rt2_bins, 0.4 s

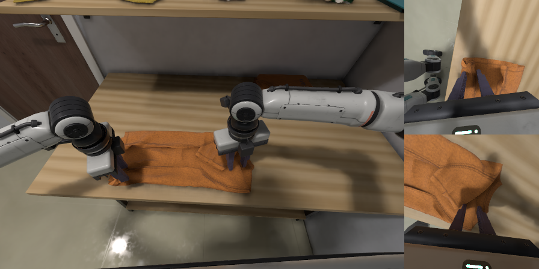R 404 -126 811, 1 -9 -100, 17 -98 9, 32. L 394 224 812, 8 3 -100, 96 28 8, 32. Base. Head -3 52. Camera 145 -4 1295, 62 -3 -78, -5 -100 0

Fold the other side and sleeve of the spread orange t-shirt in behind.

0 130 129 120 128 128 128 191 129 128 120 128 126 128 192 128 128 128 128 128
